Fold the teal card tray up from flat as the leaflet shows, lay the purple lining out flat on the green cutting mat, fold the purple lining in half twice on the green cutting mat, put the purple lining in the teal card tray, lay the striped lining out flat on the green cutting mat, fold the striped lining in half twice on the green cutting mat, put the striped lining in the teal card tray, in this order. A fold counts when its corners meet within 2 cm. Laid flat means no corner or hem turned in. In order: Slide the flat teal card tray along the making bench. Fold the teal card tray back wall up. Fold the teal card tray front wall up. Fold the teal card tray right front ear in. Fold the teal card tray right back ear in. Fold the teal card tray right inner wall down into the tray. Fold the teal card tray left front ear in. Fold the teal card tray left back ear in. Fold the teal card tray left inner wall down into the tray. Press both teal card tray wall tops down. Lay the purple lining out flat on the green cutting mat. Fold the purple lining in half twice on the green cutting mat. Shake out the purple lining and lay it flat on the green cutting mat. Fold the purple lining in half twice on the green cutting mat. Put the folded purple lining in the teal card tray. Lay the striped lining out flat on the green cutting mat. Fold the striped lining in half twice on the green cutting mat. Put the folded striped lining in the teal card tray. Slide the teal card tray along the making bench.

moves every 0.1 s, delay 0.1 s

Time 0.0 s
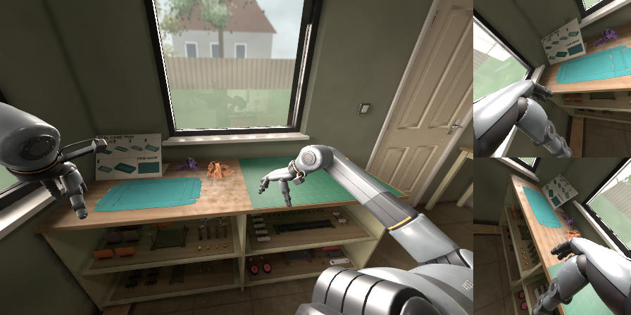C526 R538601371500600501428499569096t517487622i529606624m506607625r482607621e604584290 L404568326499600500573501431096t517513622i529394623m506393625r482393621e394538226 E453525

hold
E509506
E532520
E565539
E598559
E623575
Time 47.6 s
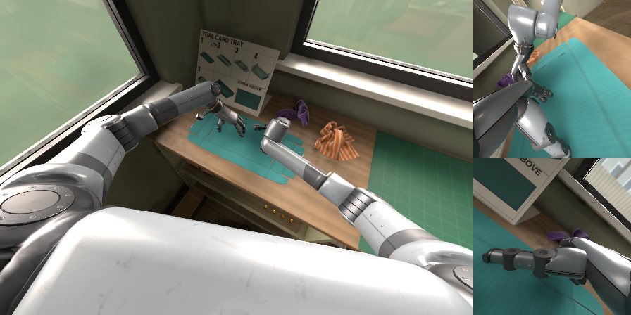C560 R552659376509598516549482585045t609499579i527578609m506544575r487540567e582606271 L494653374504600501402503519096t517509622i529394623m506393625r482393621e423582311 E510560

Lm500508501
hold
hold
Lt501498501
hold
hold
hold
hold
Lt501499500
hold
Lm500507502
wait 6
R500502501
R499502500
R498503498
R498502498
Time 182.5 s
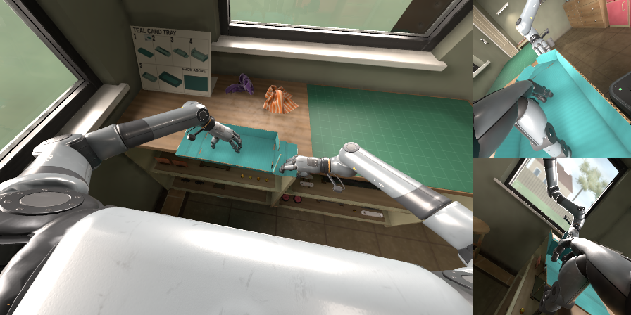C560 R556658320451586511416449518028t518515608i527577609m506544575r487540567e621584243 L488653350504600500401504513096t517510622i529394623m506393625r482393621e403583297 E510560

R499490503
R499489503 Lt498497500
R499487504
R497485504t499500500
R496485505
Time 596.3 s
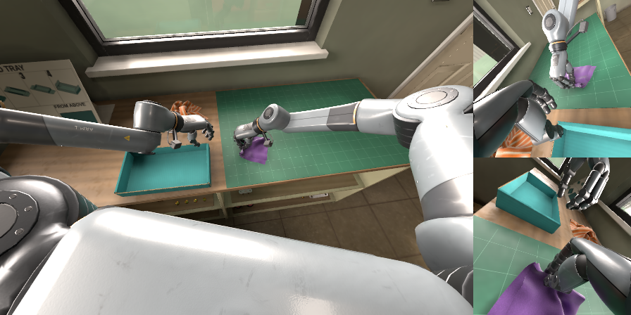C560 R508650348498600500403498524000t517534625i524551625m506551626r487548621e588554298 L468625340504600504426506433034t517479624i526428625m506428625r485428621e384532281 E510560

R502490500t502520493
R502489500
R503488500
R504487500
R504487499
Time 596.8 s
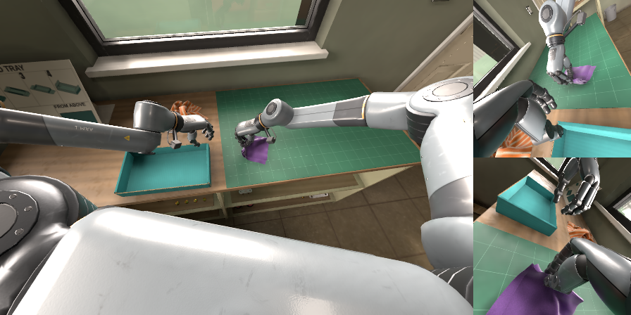C560 R510644348498600501403498524000t517534625i524550625m506551626r487548621e590549297 L468625340504600504426506433034t517479624i526428625m506428625r485428621e384532281 E510560

R504486499
R504487499
R503493499
hold
hold
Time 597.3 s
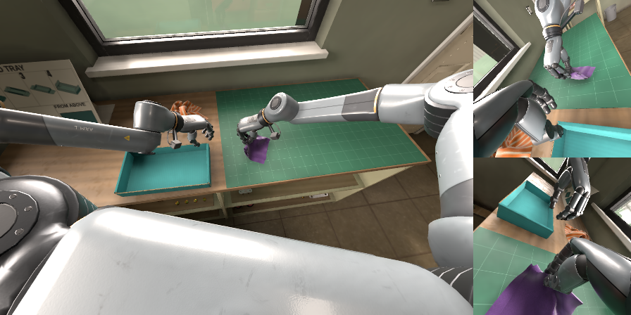C560 R512639348498600501403498524000t517534625i524550625m506551626r487548621e592545296 L468625340504600504426506433034t517479624i526428625m506428625r485428621e384532281 E510560

hold
hold
R502494499
R504489499500501500500
R505487499
R506487499
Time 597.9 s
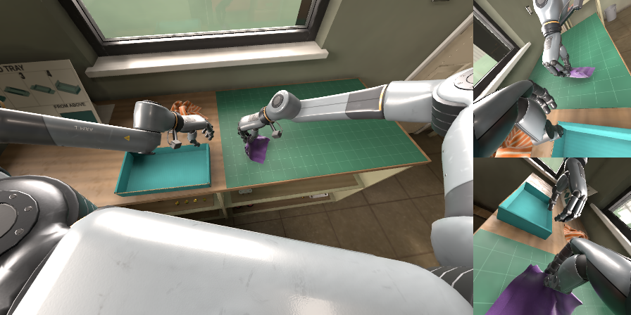C560 R513636348498600500403498525000t517534625i524550625m506551626r487548621e593543296 L468625340504600504426506433034t517479624i526428625m506428625r485428621e384532281 E510560

R506487499
R506488498500501500500
R506487498
R506487499
R506488499500501500500
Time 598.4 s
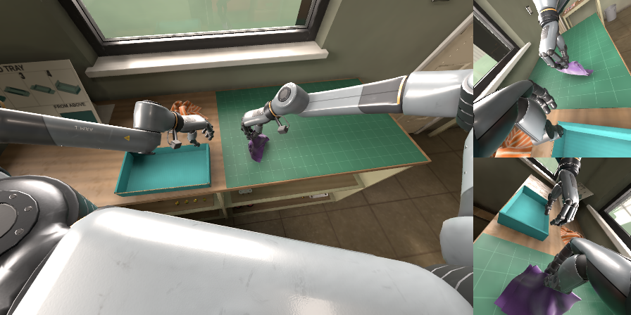C560 R516629347498600501404498526000t517534625i524550625m506551626r487548621e596538293 L468625340504600504426506433034t517479624i526428625m506428625r485428621e384532281 E510560

R506488498
R507487499500501500500
R507488499499501500500
R507487500
R506488499500501500500
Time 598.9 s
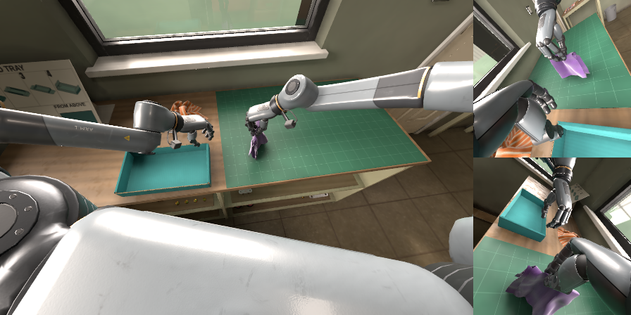C560 R519622347498600500404498528000t517534625i524550625m506551626r487548621e599533290 L468625340504600504426506433034t517479624i526428625m506428625r485428621e384532281 E510560

R506488498500502500500
R506489498
R505490499500501500500
R505491499
R504492500
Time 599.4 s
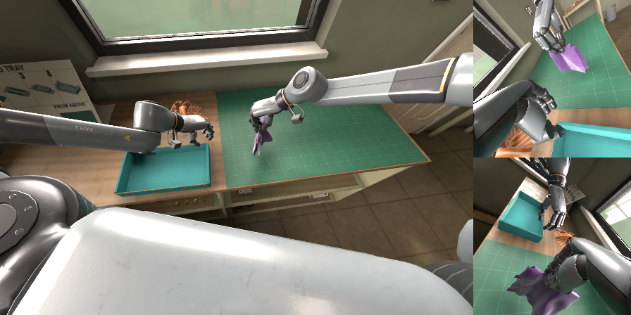C560 R523616346498600501405498530000t517534625i524550625m506551626r487548621e602528287 L468625340504600504426506433034t517479624i526428625m506428625r485428621e384532281 E510560

R504494500
R502496499
hold
hold
hold
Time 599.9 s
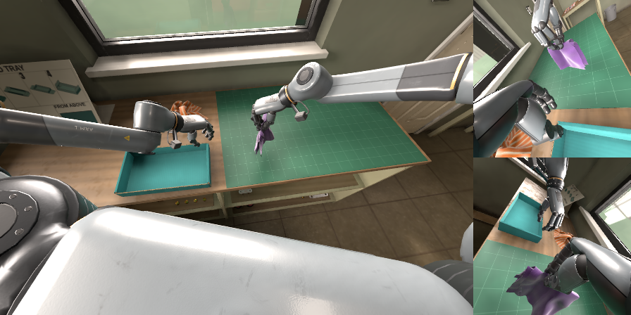C560 R524614346498600501405498530000t517534625i524550625m506551626r487548621e602527286 L468625340504600504426506433034t517479624i526428625m506428625r485428621e384532281 E510560

hold
R500500500
hold
hold
hold
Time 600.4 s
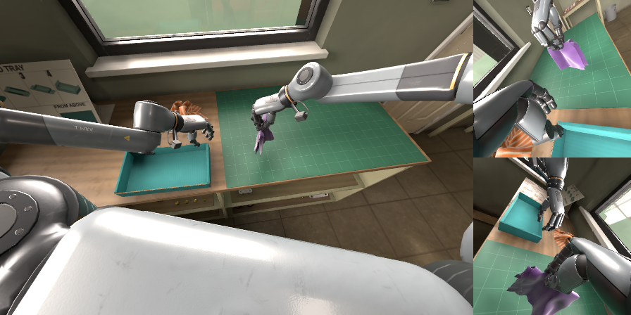C560 R524614346498600501405498530000t517534625i524550625m506551626r487548621e602527286 L468625340504600504426506433034t517479624i526428625m506428625r485428621e384532281 E510560

hold
R501499501500501500500 L502498502499500499500t500499500m500501500
R502497502500502500500 L504496504498499498500i500501500r500501500
R503495503499504501500 L505495505497497497500
R504494504499505501500 L506494505496496495500t500499500
R505493506499505501500 L506493506495495494500
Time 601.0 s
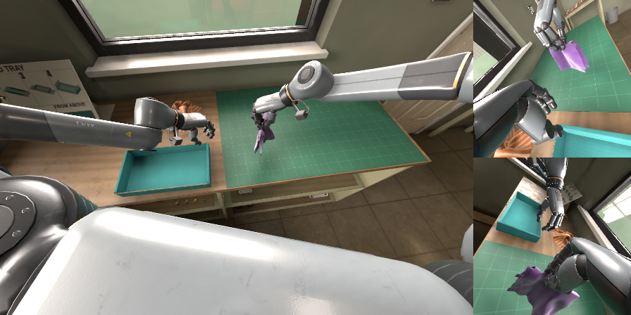C560 R524613347498600500406498533000t517534625i524550625m506551626r487548621e603526285 L470624341506600502428506431032t517478624i526429625m506429625r485429621e385531282 E510560

R506491506499505502500 L507493507495494494500
R506491506498506502500 L507493508495494493500
R506492506498506501500 L507493508495494493500
R506492507499506501500 L507492508494494493500
R506491507499506502500 L507492508494495493500
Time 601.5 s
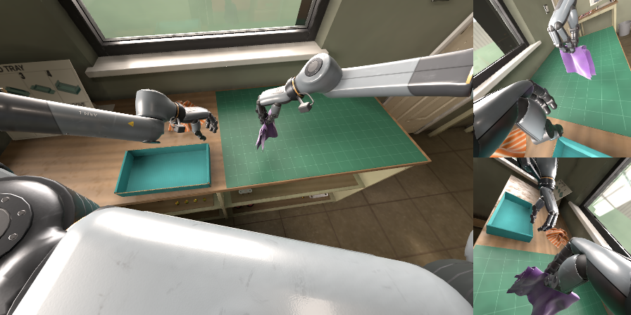C560 R528608350495600497410497544000t517534625i524550625m506551626r487548621e604524283 L474619345520598492437507422031t517477624i526429624m506429625r485429621e387530285 E510560

R507491506498506502500 L508492508495495493500
R506492506498506501500 L508493508495494494500
R506492506499505501500 L507492508494494493500
R506492506499505501500 L507492508494494493500
R506492506498506501500 L507493507495494494500
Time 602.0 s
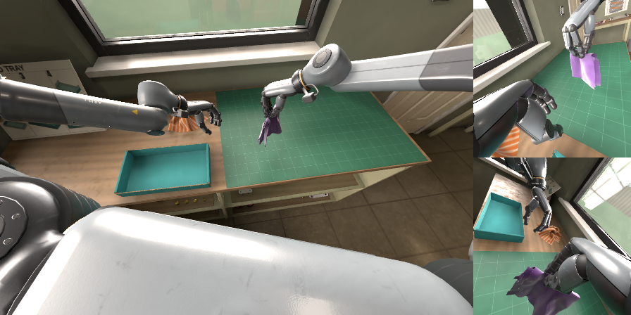C560 R530604353492600496415495553000t517534625i524550625m506551626r487548621e604522282 L478616349532593485446506416031t517477624i526429624m506429625r485429621e388529287 E510560

R506492506498506502500 L509492507495494493500
R506492506499506502500 L508493507495494493500
R506492507499506501500 L508494507496495493500
R506492507499506501500 L509495506497495492500
R505491506498506502500 L509496506497495491500
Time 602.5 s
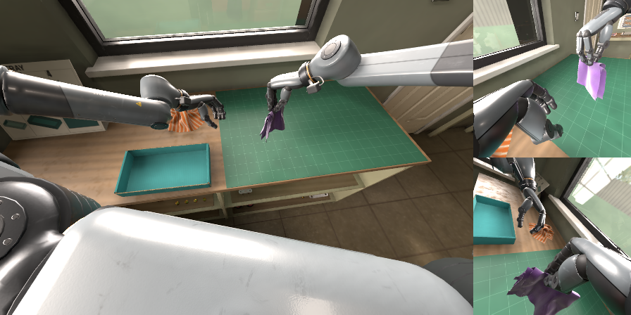C560 R534600356489599494422495562000t516534625i524550625m506551626r487548621e605520280 L483612352546587481456504410031t517477624i526429624m506429625r485429621e390530289 E510560

R505491506498506502500 L509497505497495491500
R506492506499506501500 L510497505498495491500
R506493506499506501500 L510497505498495490500
R506492506499505501500 L510497505498495490500
R506491506498506501500 L510497505498495491500
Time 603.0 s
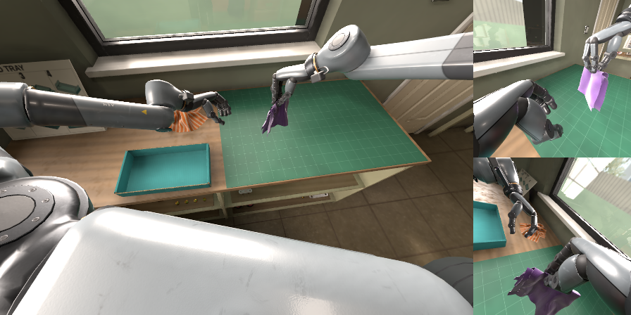C560 R536596360485599493429494571000t516534624i524550625m506551626r487548621e605518279 L489610355561577482465506406031t517477624i526429624m506429625r485429621e388540290 E510560

R507491506498506502500 L510497505498495491500
R506492506499506502500 L510497505498495491500
R506492506499506501500 L510497505498494490500
R506491506498506501500 L510497505498494490500
R506491506498506501500 L510498505498495491500
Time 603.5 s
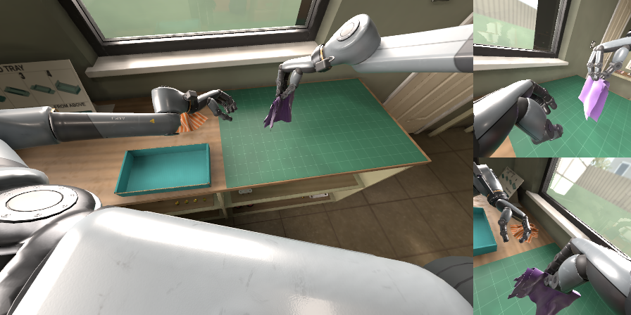C560 R540591363481598492438495578000t516534624i524550625m506551626r487548621e605516278 L495608358575564485475507403031t517477624i526429624m506429625r485429621e386555288 E510560

R506492506499505501500 L511498505498495491500
R506492506499505502500 L511498505498495491500
R506492506498506502500 L511498504498495491500
R506492505498506501500 L511497504498495491500
R506492506499506501500 L511497504498495490500
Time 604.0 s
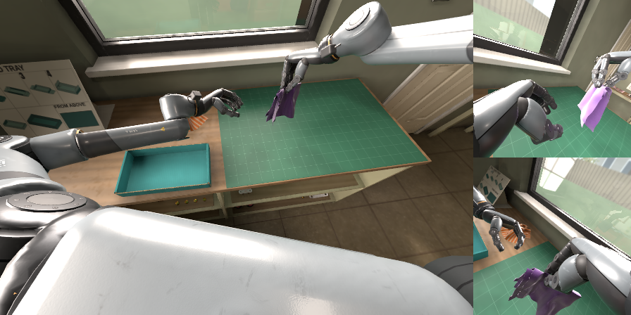C560 R543586367477597491448496585000t516534624i524550625m506551626r487548621e604513277 L502606361587549491487506401031t517477624i526429624m506429625r485429621e389576284 E510560

R506491506499506501500 L511497504497495490500
R506492506498506502500 L511498505497495491500
R506491506498506502500 L512498505498495491500
R506491506499506501500 L511498504498495491500
R505491505499505501500 L510498503498495491500
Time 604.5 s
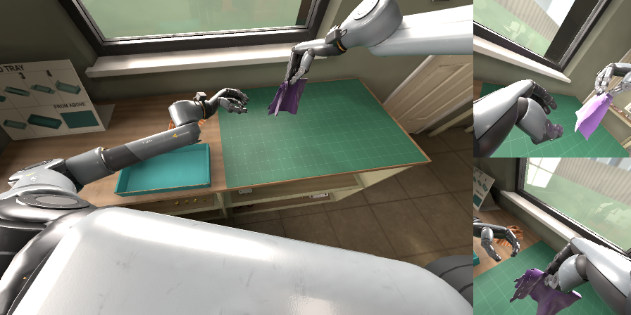C560 R546582370473596490457497590000t516534624i524550625m506551626r487548621e603512276 L508604364594534497495503400031t517477624i526429624m506429625r485429621e396590281 E510560

R505493505499505501500 L509498503498495492500
R504494504499505501500 L508498503498495493500
R503495503499504501500 L507499503499497495500
R502497503 L506499502499498496500
R501498502 L504499501
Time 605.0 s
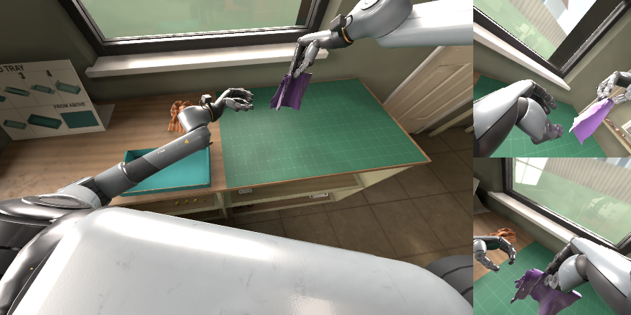C560 R548578372471595491465498594000t516534624i524550625m506551626r487548621e602510276 L513603366598521503504500400031t517477624i526429624m506429625r485429621e405603276 E510560

hold
hold
hold
hold
hold
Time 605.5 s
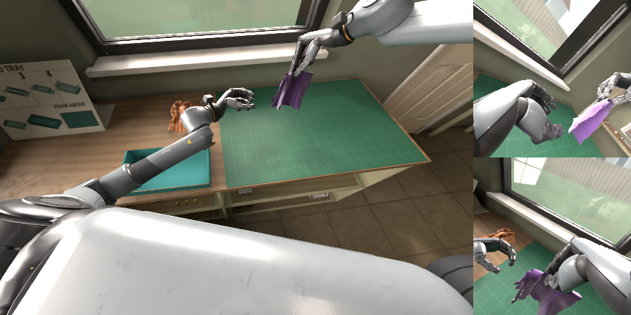C560 R548578373471595491466498594000t516534624i524550625m506551626r487548621e602510276 L514603366598519504505499400031t517477624i526429624m506429625r485429621e406604276 E510560

hold
hold
hold
hold
hold
hold
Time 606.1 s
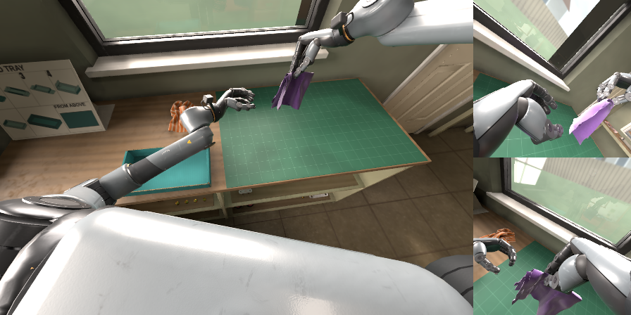C560 R548578373471595491466498594000t516534624i524550625m506551626r487548621e602510276 L514603366598519504505499400031t517477624i526429624m506429625r485429621e406604276 E510560

hold
hold
hold
hold
hold
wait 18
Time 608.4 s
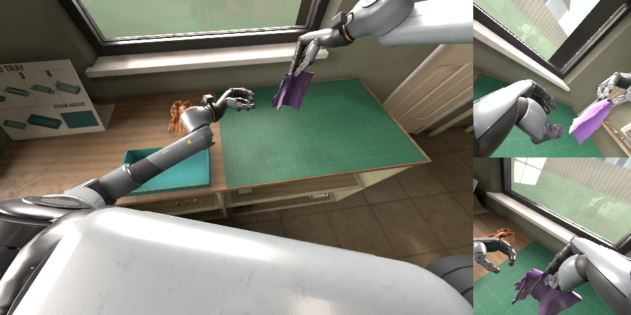C560 R548578373471595491466498594000t516534624i524550625m506551626r487548621e602510276 L514603366598519504505499400031t517477624i526429624m506429625r485429621e406604276 E510560

hold
hold
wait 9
L503501499t500495500i500504500m500505500r500504500
L507502498
L509502498i500504500m500505500r500504500
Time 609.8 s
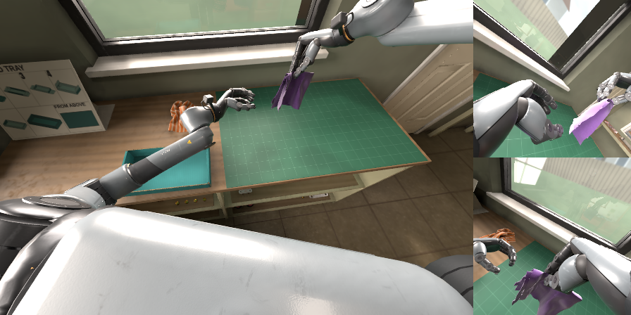C560 R548578373471595491466498594000t516534624i524550625m506551626r487548621e602510276 L514603366598519504504499400030t517476624i526430625m506430625r485430621e407604276 E510560

L511503497t500496500i500504500m500504500r500504500
L514503497t500499500i500501500m500501500r500504500
L515504496t500493498i500504499m500502499
L516503497499500501500t500499500i500501500m500501500e511505503
L517503497t500494498i500503499m500503499
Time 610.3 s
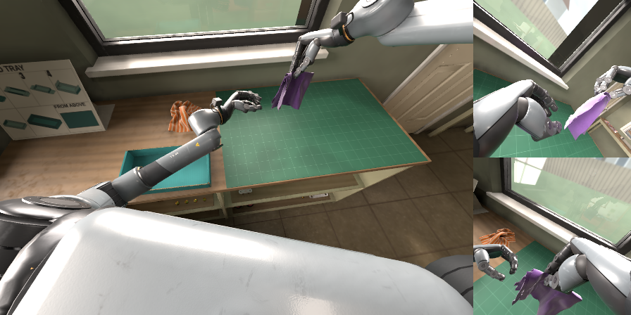C560 R548578373471595491466498594000t516534624i524550625m506551626r487548621e602510276 L521605364598519504504499400018t517470623i525435624m506436625r486436621e413609275 E510560

L517503498t501491498i500505499m500504499
L517504499t500501500i500499500m500501500
L517503500t500499500i500501500
L515503501t499506502i500498501m500498501
L514503500
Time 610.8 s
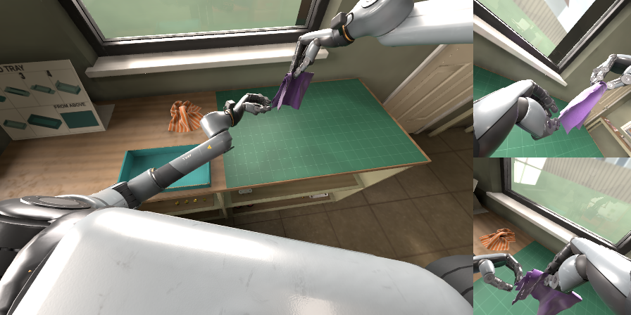C560 R548578373471595491466498594000t516534624i524550625m506551626r487548621e602510276 L530607364598520504504498400011t517465622i525438624m506439624r486437621e421612277 E510560

L512503500
L510501500
L508501500
hold
hold
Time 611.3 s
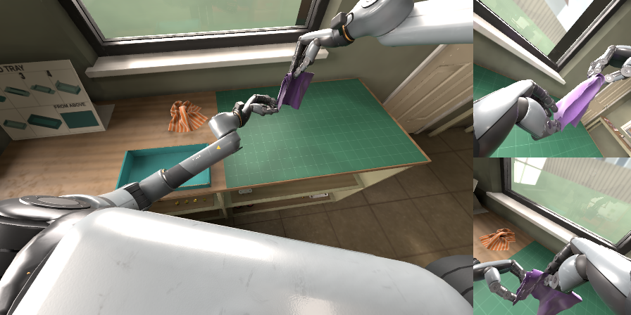C560 R548578373471595491466498594000t516534624i524550625m506551626r487548621e602510276 L536608364598520504504498400015t517469623i525437624m506438625r486437621e427614277 E510560

hold
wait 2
L501500502t500503500i500497500m500497500r500498500
L501500504t500509500i501492500m500491500r499492500
L501500505t500513500i501488500m500487500r499490500
L500501505i501490500r499490500
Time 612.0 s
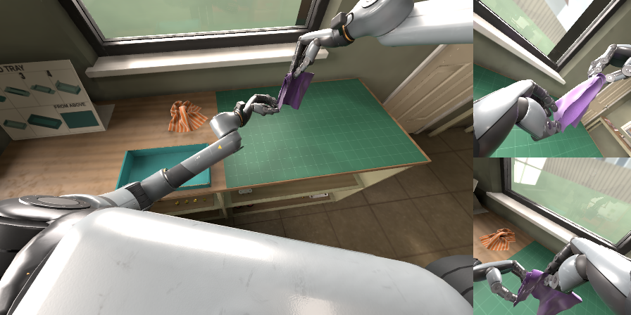C560 R548578373471595491466498594000t516534624i524550625m506551626r487548621e602510276 L537608365598520504504498400021t517472624i525434624m506434625r486434621e427614278 E510560

L500501505
L501500504
hold
L500500501
hold
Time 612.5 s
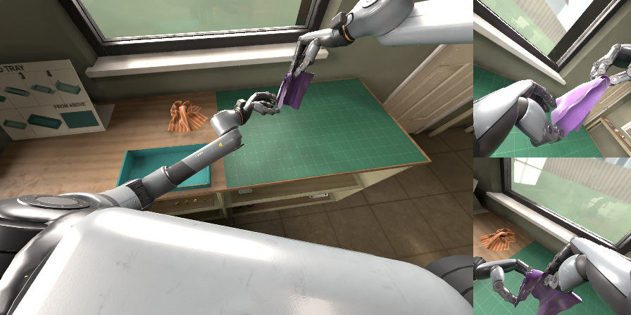C560 R548578373471595491466498594000t516534624i524550625m506551626r487548621e602510276 L537608367598520504504498400041t516482623i526424624m506424625r485424621e428614280 E510560

hold
hold
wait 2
Lt500499500m500501500
L502500500t500494500i500504500m500505500r500504500
L505500500
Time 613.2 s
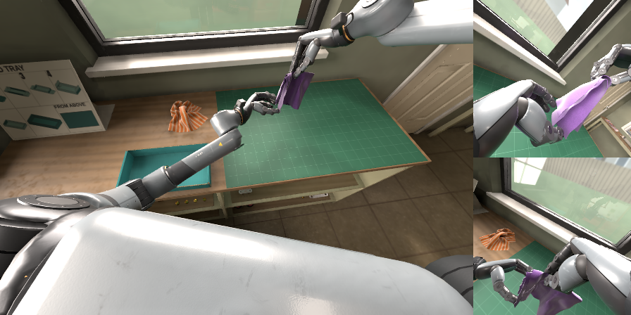C560 R548578373471595491466498594000t516534624i524550625m506551626r487548621e602510276 L537608367598520504505498400041t516482623i526424624m506425625r485424621e428614280 E510560

L506500500i500504500m500505500r500504500
L505501500t500496500i500504500m500505500r500504500
Lt500496500i500504500m500505500r500504500
Li500504500m500505500r500504500
Lt500496500i500504500m500505500r500504500
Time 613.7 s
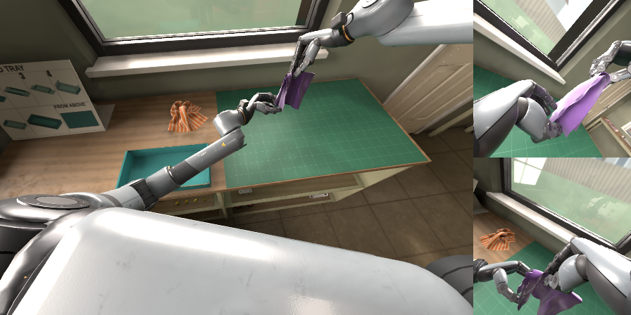C560 R548578373471595491466498594000t516534624i524550625m506551626r487548621e602510276 L539609367598520504504498400026t517474624i526431624m506433625r485431621e430614280 E510560

Lt500496500i500504500m500505500r500504500
Lt500496500i500504500m500505500r500504500
Lt500496500i500504500m500505500r500504500
Lt500496500i500504500m500505500r500504500
Lt500496500i500504500m500506500r500504500
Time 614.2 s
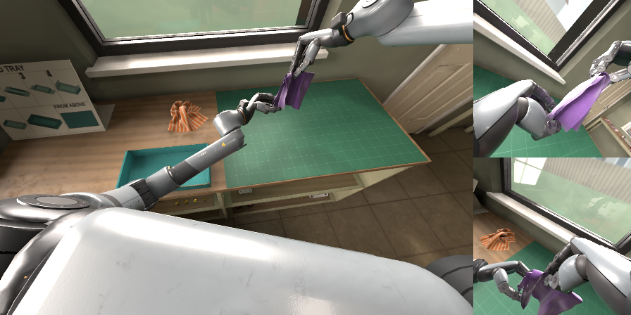C560 R548578373471595491466498594000t516534624i524550625m506551626r487548621e602510276 L539609367598520504504498400013t517469624i525437624m506440625r486437621e430614280 E510560

Lt500496500i500504500m500506500r500504500
Lt500496500i500504500m500506500r500504500
Lt500495500i500505500m500506500r500504500
Lt500495500i500505500m500506500r500504500
Lt500495500i500505500r500504500
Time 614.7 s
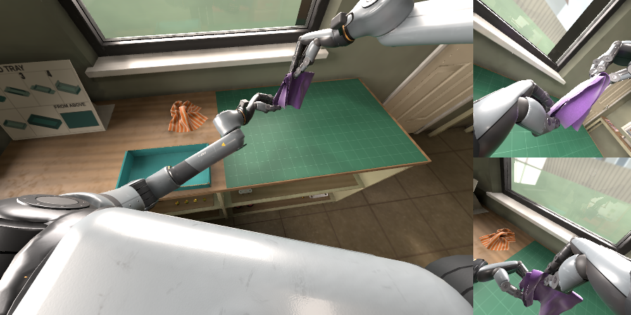C560 R548578373471595491466498594000t516534624i524550625m506551626r487548621e602510276 L539609367598520504504498400000t517462624i524443625m506449625r487443621e430614280 E510560

Lt500495500i500505500r500504500
Lt500494500i499506500r500504500
Lt500493499i499507499r500504500
Li500505499m500502499r500505500
Lt501489496i499508497m500503498
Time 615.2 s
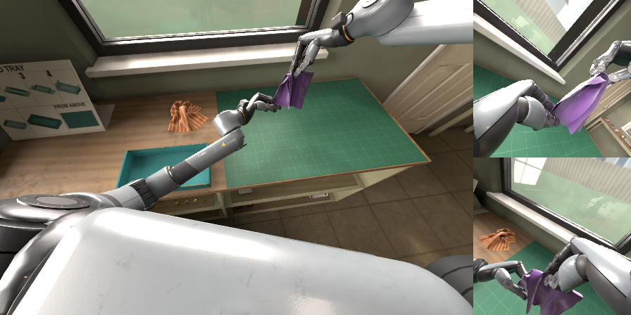C560 R548578373471595491466498594000t516534624i524550625m506551626r487548621e602510276 L539609367598520504504498400000t516461625i524447626m506452625r487450621e430614280 E510560

Lt502485495i499509497m500504498
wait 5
Lt503482494i499512496m500503498
hold
Lt503481493
L498499500m500503498
L496497501
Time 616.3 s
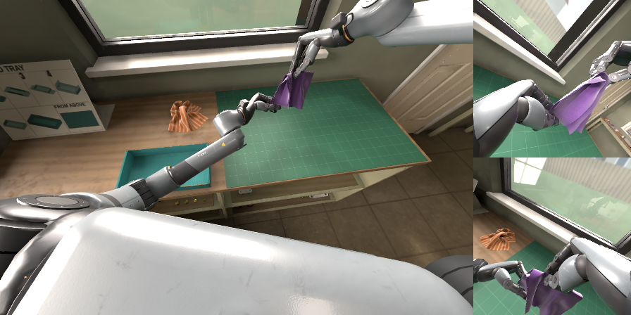C560 R548578373471595491466498594000t516534624i524550625m506551626r487548621e602510276 L539609367598520504504498400000t516459624i524446626m506454624r487452621e430614280 E510560

L493495502
L492493502
L491494503
L491494503
L492494502
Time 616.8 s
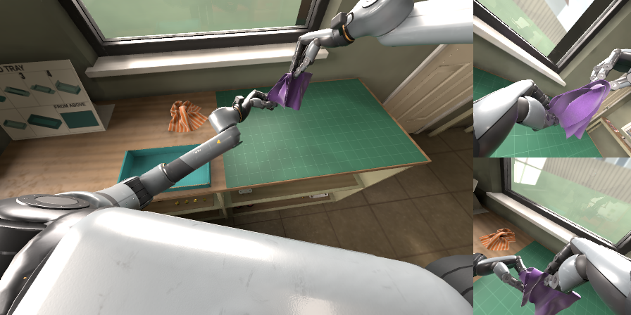C560 R548578373471595491466498594000t516534624i524550625m506551626r487548621e602510276 L535606368598520504505498400000t515459624i524446626m506454624r487452621e427612281 E510560

L495496501
L498498501
hold
hold
hold
hold
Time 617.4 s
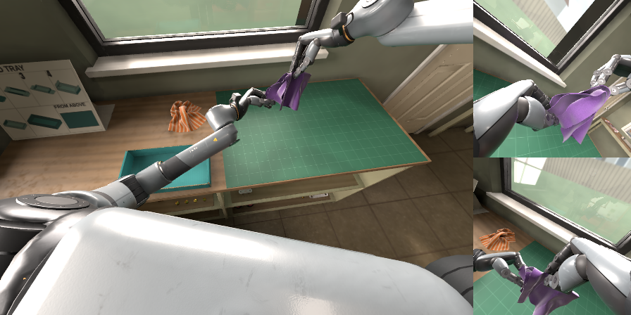C560 R548578373471595491466498594000t516534624i524550625m506551626r487548621e602510276 L533605369598520504504498400000t515459624i524446626m506454624r487452621e424611282 E510560

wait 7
Rt502517495i499494498m500495497r500503500
Rt501503498i501507501m500508499r499510501
Rt501488500i502521501m500520499r498522502
Rt501481500i502525500m500522499r498522500
Rt500481500i502521498r499515499
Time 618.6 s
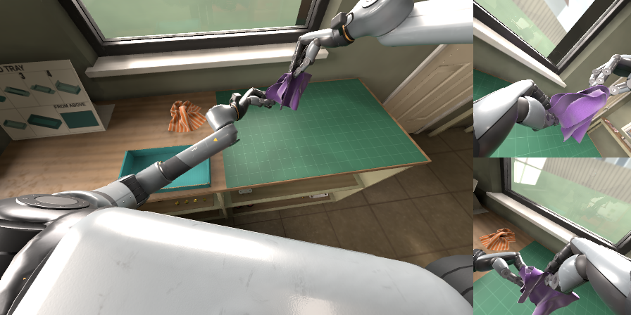C560 R548578373471595491466498594006t517535623i524556627m506559625r487558622e602510276 L533605369598520504504498400000t515459624i524446626m506454624r487452621e424611282 E510560

Rt500490499i501511498m500509499r499507498
Rr499506499
hold
hold
hold
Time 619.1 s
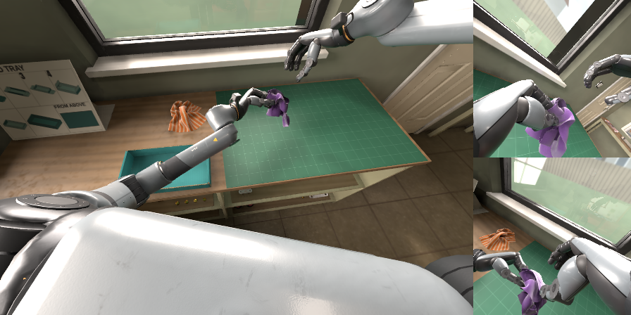C560 R548578373471595491466498594043t517517623i526577625m506577624r485576621e602510276 L533605369598520504504498400000t515459624i524446626m506454624r487452621e424611282 E510560

hold
hold
R502499499500501501500
R505497499499501502500
R507495499499500503500
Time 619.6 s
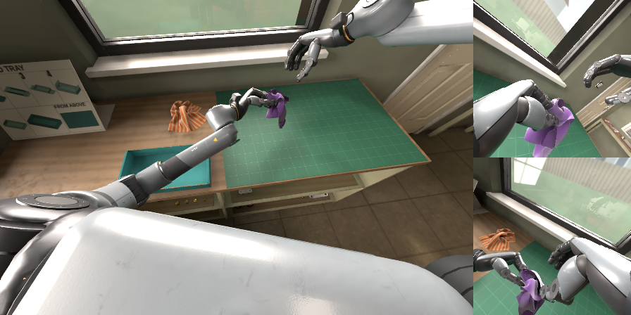C560 R549578373470595491466498594044t517516623i526577625m506577624r485577621e603510276 L533605369598520504504498400000t515459624i524446626m506454624r487452621e424611282 E510560

R509494499499500504500
R511493498498501505500
R512492498498502505500
R512492498498501506500
R513493497498501506500
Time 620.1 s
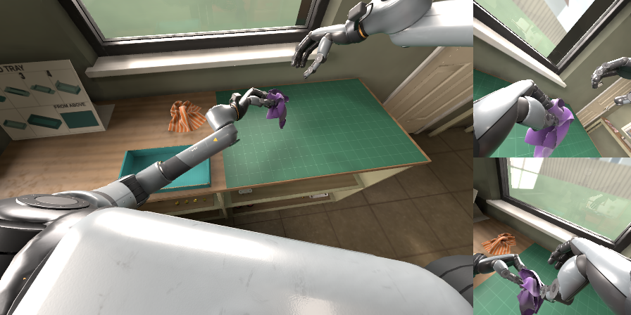C560 R554574372462592489468498595044t517516623i526577625m506577624r485577621e607512273 L533605369598520504504498400000t515459624i524446626m506454624r487452621e424611282 E510560

R513495497498502507500
R511497496499502507500
R511500495499501506500 L499498500
R511501494498501506500 L499496500500501500500e494495505
R510503494498502507500 L498493500501501501500
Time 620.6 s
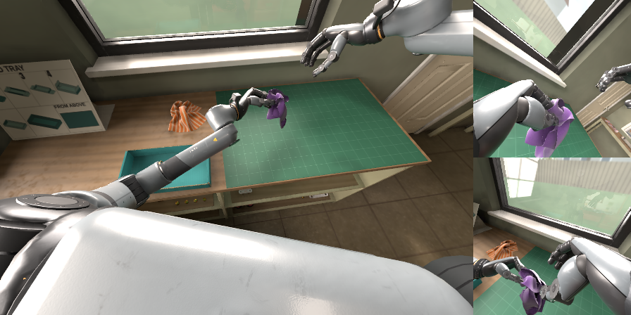C560 R560572370452587488470497595044t517516623i526577625m506577624r485577621e611515270 L533604369598520504504498400000t515459624i524446626m506454624r487452621e424611282 E510560

R510504494499502507500 L497490500501501501500
R510505494499502506500 L497487499501502502500
R510505493498502506500 L497484499501502502500
R509506493498502507500 L496483500501502502500
R509506493499501507500 L495484500501502503500
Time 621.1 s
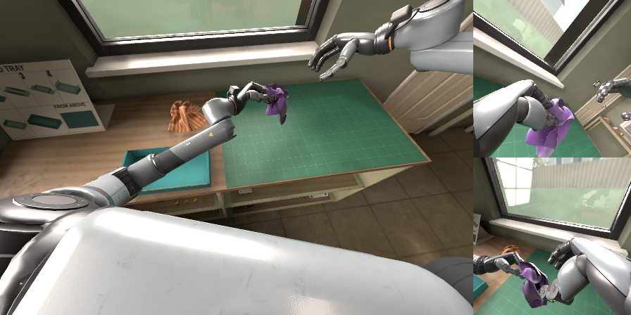C560 R565574366440579487475497597044t517516623i526577625m506577624r485577621e616520265 L532598369597523501502500400000t515459624i524446626m506454624r487452621e418605287 E510560

R509506494499501506500 L496483500501502503500
R509506494498502506500 L496483500501502503500
R508506493498502507500 L496482500501502502500
R508506493499502507500 L495482500501502502500e488480512
R507507494499502506500 L495482500501502503500
